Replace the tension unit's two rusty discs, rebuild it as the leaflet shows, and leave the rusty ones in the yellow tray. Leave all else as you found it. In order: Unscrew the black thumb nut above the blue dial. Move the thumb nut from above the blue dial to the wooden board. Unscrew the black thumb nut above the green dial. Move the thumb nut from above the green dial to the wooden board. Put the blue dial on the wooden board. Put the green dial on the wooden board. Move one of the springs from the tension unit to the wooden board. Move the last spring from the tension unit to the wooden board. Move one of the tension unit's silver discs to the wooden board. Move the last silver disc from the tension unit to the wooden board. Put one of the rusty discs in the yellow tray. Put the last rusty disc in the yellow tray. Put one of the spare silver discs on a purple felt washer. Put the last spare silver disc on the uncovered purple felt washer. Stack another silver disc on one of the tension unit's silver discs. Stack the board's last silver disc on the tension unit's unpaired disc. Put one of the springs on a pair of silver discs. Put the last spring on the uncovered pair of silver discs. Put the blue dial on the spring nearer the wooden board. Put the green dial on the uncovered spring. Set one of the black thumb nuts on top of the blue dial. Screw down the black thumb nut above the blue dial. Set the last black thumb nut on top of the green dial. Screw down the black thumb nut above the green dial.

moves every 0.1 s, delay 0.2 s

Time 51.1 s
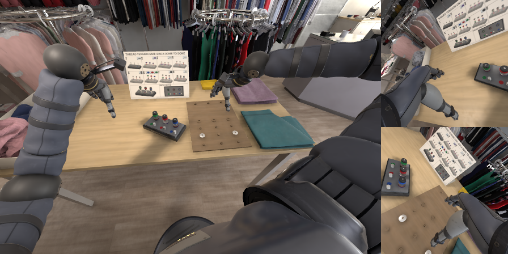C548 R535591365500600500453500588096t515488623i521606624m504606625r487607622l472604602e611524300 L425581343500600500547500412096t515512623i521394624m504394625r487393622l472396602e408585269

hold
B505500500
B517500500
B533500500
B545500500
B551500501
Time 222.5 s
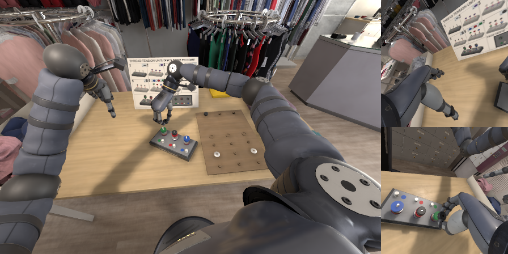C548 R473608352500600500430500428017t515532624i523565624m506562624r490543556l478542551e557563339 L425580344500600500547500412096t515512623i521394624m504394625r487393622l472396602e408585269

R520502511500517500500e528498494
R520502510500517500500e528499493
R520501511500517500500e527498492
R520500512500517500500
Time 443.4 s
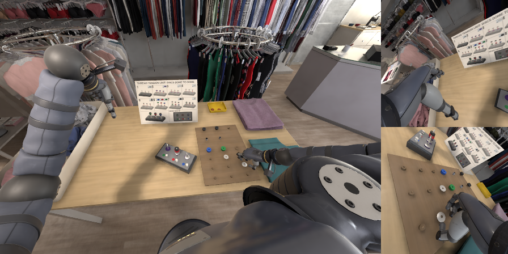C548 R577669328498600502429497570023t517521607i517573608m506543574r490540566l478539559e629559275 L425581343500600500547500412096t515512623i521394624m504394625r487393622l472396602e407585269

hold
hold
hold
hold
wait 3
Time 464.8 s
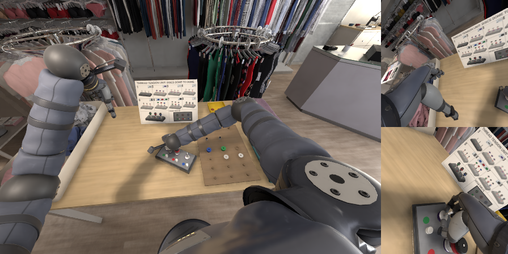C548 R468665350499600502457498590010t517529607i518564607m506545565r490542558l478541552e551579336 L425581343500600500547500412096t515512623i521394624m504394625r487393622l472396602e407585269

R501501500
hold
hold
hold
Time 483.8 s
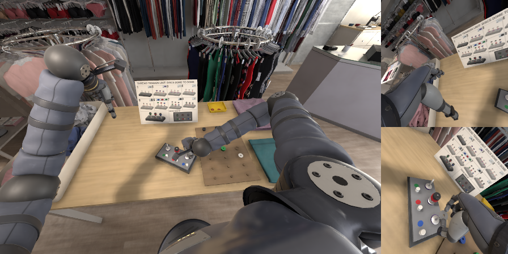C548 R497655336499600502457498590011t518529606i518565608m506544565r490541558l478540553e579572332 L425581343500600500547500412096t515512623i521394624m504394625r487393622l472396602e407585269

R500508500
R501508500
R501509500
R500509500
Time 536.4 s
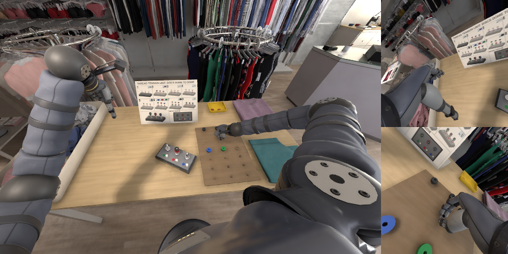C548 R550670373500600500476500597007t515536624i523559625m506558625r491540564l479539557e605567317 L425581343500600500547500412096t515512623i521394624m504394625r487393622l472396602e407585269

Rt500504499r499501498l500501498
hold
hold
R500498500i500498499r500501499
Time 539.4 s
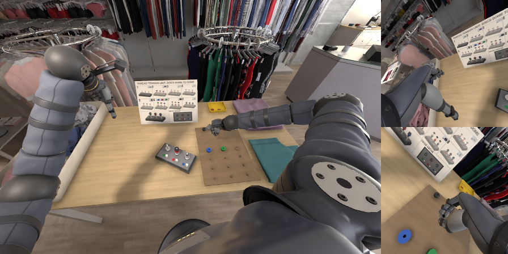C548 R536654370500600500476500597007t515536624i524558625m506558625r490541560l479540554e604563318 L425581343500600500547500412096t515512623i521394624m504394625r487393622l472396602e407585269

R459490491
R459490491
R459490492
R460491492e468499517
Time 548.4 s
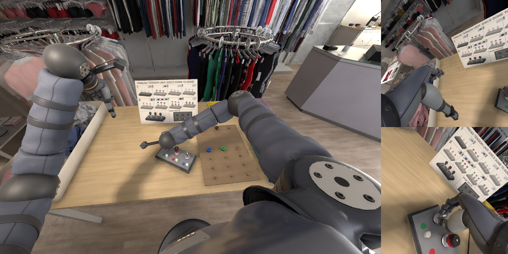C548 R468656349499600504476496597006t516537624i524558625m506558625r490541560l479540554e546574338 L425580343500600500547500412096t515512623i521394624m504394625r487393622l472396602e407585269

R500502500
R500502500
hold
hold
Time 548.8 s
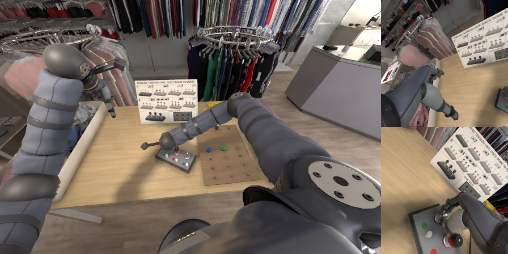C548 R468658349499600504476496597006t516537624i524558625m506558625r490541560l479540554e546575337 L425580343500600500547500412096t515512623i521394624m504394625r487393622l472396602e407585269

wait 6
Rt500502500i500499500
Rt500501500i500499500m500499500
Rt500499500i500501500m500502500
Rt500498500i500503500m500503500
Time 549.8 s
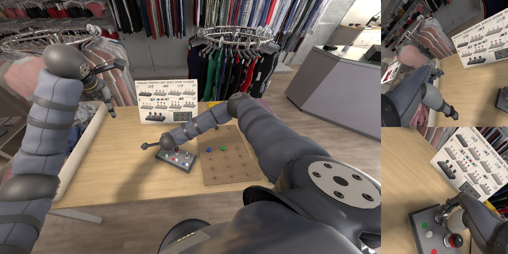C548 R468658349499600504476496597007t516536624i524558625m506558625r490541560l479540554e546576337 L425580343500600500547500412096t515512623i521394624m504394625r487393622l472396602e407585269

hold
hold
Rt500498500m500501500r500500502l500500502
Rt500498500m500501500r500500503
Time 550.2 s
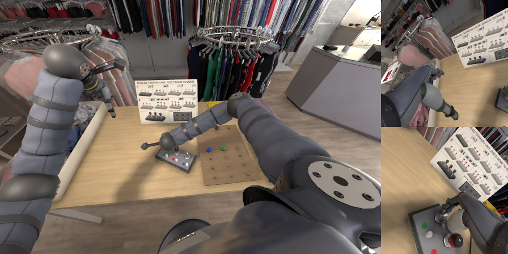C548 R468658349499600504476496597012t516534624i524561625m506561625r490541560l479540554e546576337 L425580343500600500547500412096t515512623i521394624m504394625r487393622l472396602e407585269

Rt500495500i500504500m500504500r500500503
Rl500500502
Rr500500502
Rr500500502l500500502
Rt500499500
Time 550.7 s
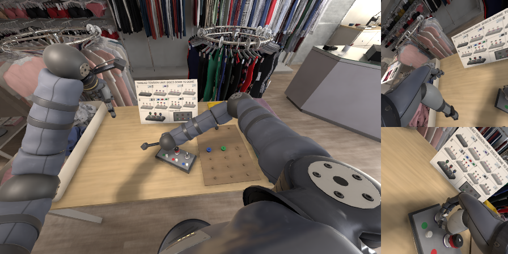C548 R468658349499600504476496597019t515530624i524564625m506564625r490541563l478540556e546576337 L425580343500600500547500412096t515512623i521394624m504394625r487393622l472396602e407585269

Rr500499501
Rr500499501l500499501
Rr500499501
hold
R500499500
R500496500
R500492499
R500489499
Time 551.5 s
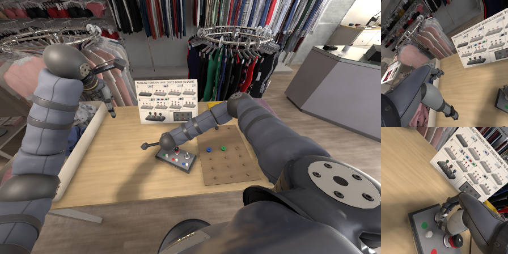C548 R468658349499600504476496597022t515528624i524565625m506565625r490540566l478539559e546576337 L425580343500600500547500412096t515512623i521394624m504394625r487393622l472396602e407585269

R501485499
R501481499
R503479499e505486503
R508478500e510484503
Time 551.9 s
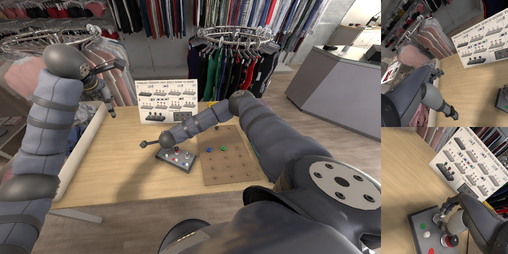C548 R468653349499600504476496597022t515528624i524565625m506565625r490540566l478539559e547573338 L425580343500600500547500412096t515512623i521394624m504394625r487393622l472396602e407585269

R518483502e520487501
R530491505e531491499
R539497506e539493497
R545500506e544495493
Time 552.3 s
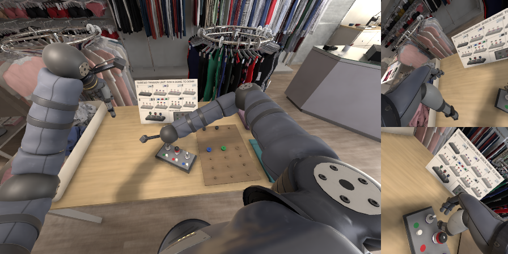C548 R473645349499600504476495597022t515528624i524565625m506565625r490540566l478539559e553567339 L425580343500600500547500412096t515512623i521394624m504394625r487393622l472396602e408585269

R547500505t500499500m500501500e547494490
R548503504e547494487
R547507503499500500500t500497500i500503500m500504500
R545510501498500500500
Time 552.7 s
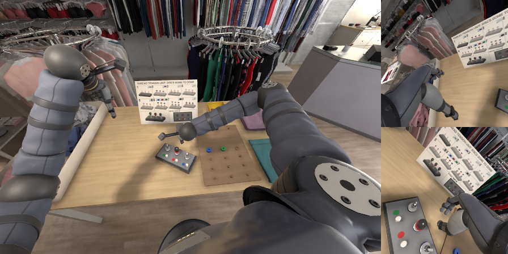C548 R491644352499600504476495597022t515528624i524565625m506565625r490540566l478539559e571565336 L425581343500600500547500412096t515512623i521394624m504394625r487393622l472396602e407585269

R543514498498500499500t500495500i500505500m500505500
R541516498
R538517498499500499500t500496500i500504500m500503500e527499482
R531515499498500500500m500502500
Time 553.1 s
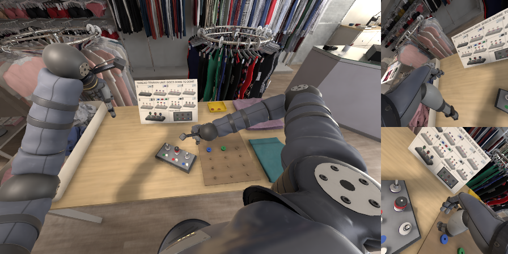C548 R511648352499600502476497597029t515525624i524569625m506569625r490540566l478539559e590564328 L425580343500600500547500412096t515512623i521394624m504394625r487393622l472396602e407585269

R524513499t500497500i500503500m500502500
R518513498t500498500
R512513498
R506512498
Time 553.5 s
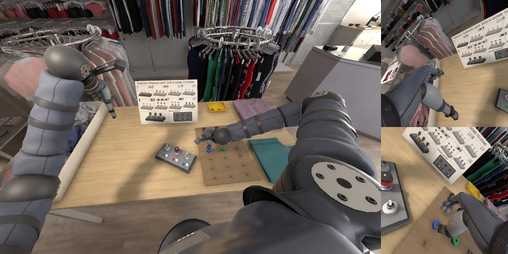C548 R525656351499600500476499597037t515521624i524573625m507573625r490540566l478539559e600565321 L425581344500600500547500412096t515512623i521394624m504394625r487393622l472396602e407585269

R502512498
R500512498
R500511499
R500508500
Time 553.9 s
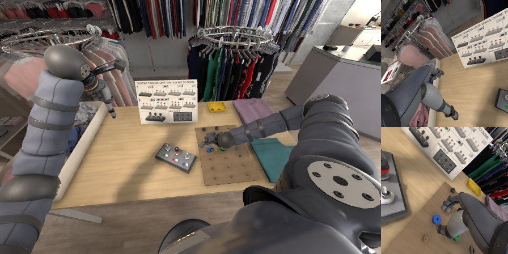C548 R529661351500600500476500597039t515520624i524574625m507573625r490540566l478539559e601567320 L425581343500600500547500412096t515512623i521394624m504394625r487393622l472396602e407585269

R500505500
hold
hold
hold
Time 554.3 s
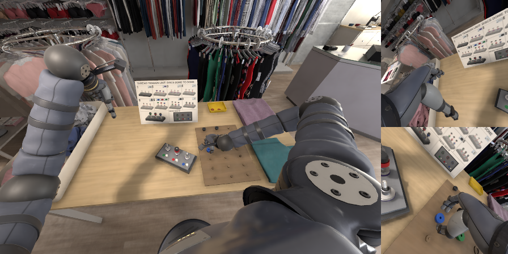C548 R529665350500600500476500597039t515520624i524574625m507573625r490540566l478539559e600568321 L425581343500600500547500412096t515512623i521394624m504394625r487393622l472396602e407585269

R500500500
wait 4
R500501500i500499500
R501503500t500501500i499500500
R501505500t500505500i499498500m500498500r500500499l501500500
R501506499t500500501i500501500m499500500r500500501
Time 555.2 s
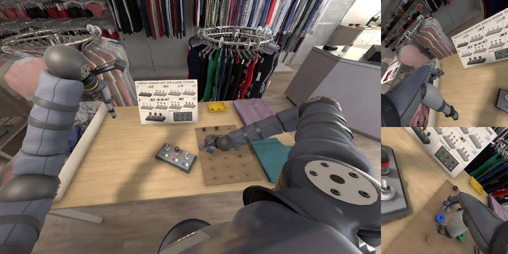C548 R529666350500600500476499597039t515520624i524574625m507573625r490540566l478539559e600569321 L425581343500600500547500412096t515512623i521394624m504394625r487393622l472396602e407585269

R501506499t500504500i500498500m500498500r500500499
R501505500t501500500i500501500m500500501r500500501
R501504501t500499500i500499500m501500500
R501503500t500498500
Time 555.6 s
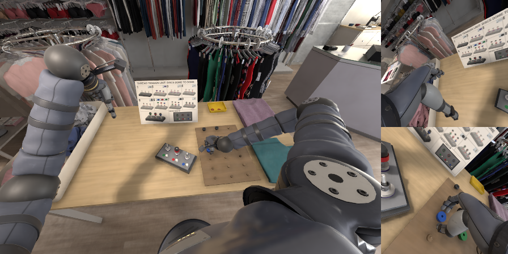C548 R530668350500600500476500597035t515523625i523573625m506572625r490540565l479539559e599570321 L425581343500600500547500412096t515512623i521394624m504394625r487393622l472396602e407585269

R500502500e497498503
Rm499500500
hold
Rt500504500i500497500m500496500
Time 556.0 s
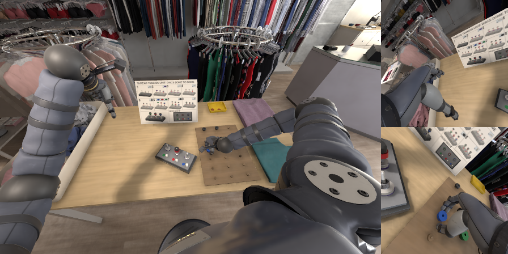C548 R530669350499600500476499597036t515521624i524572625m507572625r490540566l479539559e598570322 L425581343500600500547500412096t515512623i521394624m504394625r487393622l472396602e407585269

Ri500499500m500499499r500500499
Rt500508499i500497500m500497499r500500497l500500498
Rt500501500i500501500m500499500r499500500l500500501
Rt500504499i500498500m500497500r500501500l500499500
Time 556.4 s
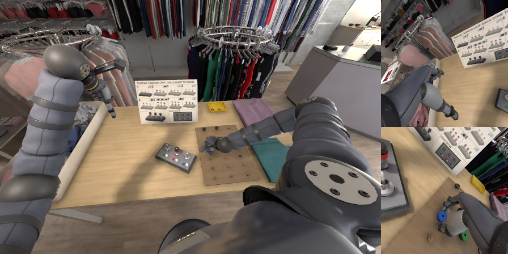C548 R530669350499600500476499597031t515525624i524571625m506570625r490540566l479539559e598570322 L425581343500600500547500412096t515512623i521394624m504394625r487393622l472396602e407585269

Rt500498500m500499501r500500501l500500501
Rt500503500
Rt500501500i500498500m500498500
Rt500499500i500501500m500499500
Rt500503499i500498499m500497499
Rt500507499i500496500m500496499r500500497l500500497
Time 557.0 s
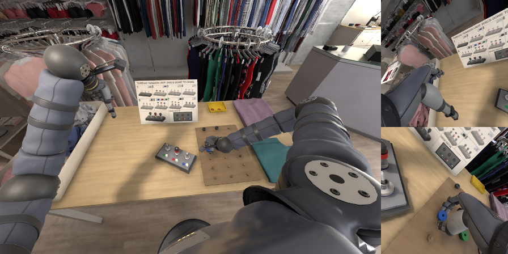C548 R530669350500600500476500597025t515528624i524569625m506568625r490540566l479539559e598570322 L425581343500600500547500412096t515512623i521394624m504394625r487393622l472396602e407585269

Ri500496500l501500497
Rt500505499r500500497
Rt500506499i499496499m500496499r500500497l501501498
Rl500500498
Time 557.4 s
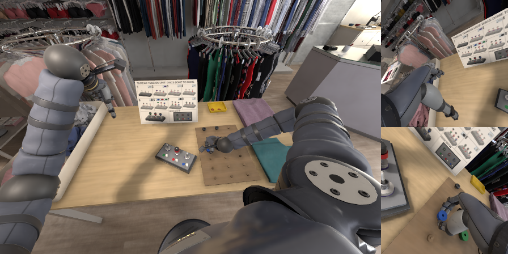C548 R530669350500600500476500597022t515529624i524567625m506566625r490540563l479539557e598570322 L425581343500600500547500412096t515512623i521394624m504394625r487393622l472396602e407585269

Rt501507498r500500497l500500498
R500498500r500500497l500500498
R500496499l500501498
R500495499i500496499r500501498l500501498
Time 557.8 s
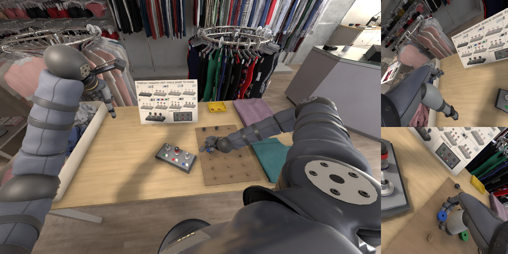C548 R530669350500600500476500597022t515529624i523567625m506565625r490540560l479540554e598570322 L425581343500600500547500412096t515512623i521394624m504394625r487393622l472396602e407585269

R500494500
R500494500
R500495500r499501499l500501499
hold
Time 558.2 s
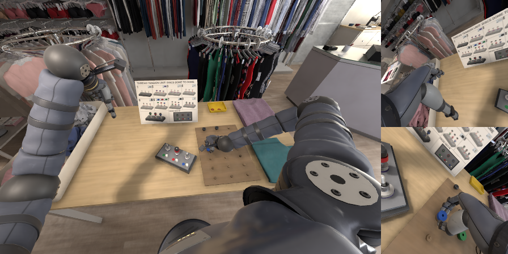C548 R530667350499600500476499597022t516529624i524567625m506565625r490541558l478541552e599569321 L425581343500600500547500412096t515512623i521394624m504394625r487393622l472396602e407585269

hold
Rr500502499
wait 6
R500497500
R500494500
R500490500
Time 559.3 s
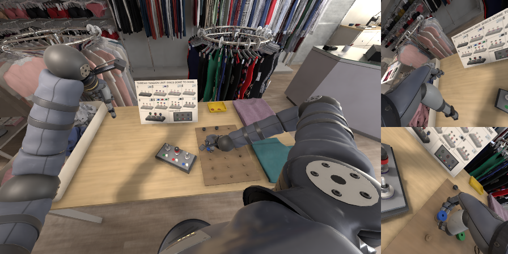C548 R530666350500600500476500597022t516529624i524567625m506565625r490543556l478542551e600568321 L425581343500600500547500412096t515512623i521394624m504394625r487393622l472396602e407585269

R500486500
R495481499
R489480496
R481481493
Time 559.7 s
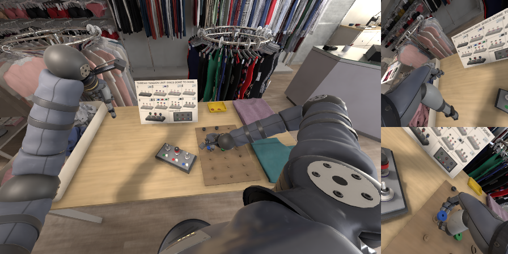C548 R530662350499600500476499597022t516529624i524567625m506565625r490543556l478542551e602566320 L425581343500600500547500412096t515512623i521394624m504394625r487393622l472396602e407585269

R475482488499500499500
R470482485e479498516
R468482485500500500500e475498518
R468485485500500501500e474500517
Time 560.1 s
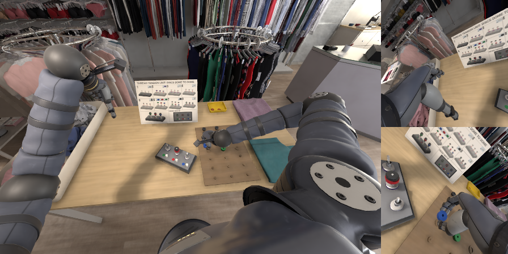C548 R522653347500600500476500597022t516529624i524567625m506565625r490543556l478542551e599565322 L425581343500600500547500412096t515512623i521394624m504394625r487393622l472396602e407585269

R470488486500500501500e475502515
R473492488500500502500e477503512
R478496490500500502500e480505509
R482499492500500502500e483505507
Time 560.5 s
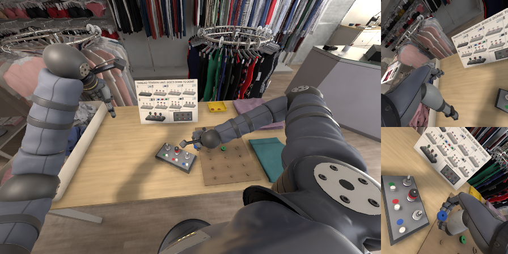C548 R508646341499600500476500597022t516529624i524567625m506565625r490543556l478542551e588565329 L425580343500600500547500412096t515512623i521394624m504394625r487393622l472396602e407585269

R485501493e486505506
R489504495500500501500e487504505
R491507496
R495507497
